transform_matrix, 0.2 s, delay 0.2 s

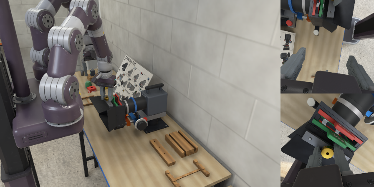R 310 91 243, 0 -1 -100, 72 -69 0, 30. L 308 270 314, -1 -37 -93, -100 3 0, 94. Base. Camera -12 -923 823, 40 79 -47, 89 -45 1
right matrix: 0.693 0.721 -0.004 0.310 0.721 -0.693 -0.005 0.091 -0.007 0.001 -1.000 0.243; gripper: 0.030
left matrix: -0.023 -1.000 -0.013 0.308 -0.928 0.026 -0.373 0.270 0.373 0.004 -0.928 0.314; gripper: 0.094
base: 0.000 0.000 0.000

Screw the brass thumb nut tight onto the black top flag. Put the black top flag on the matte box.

right matrix: -0.135 0.991 -0.006 0.310 0.991 0.135 -0.005 0.092 -0.004 -0.006 -1.000 0.242
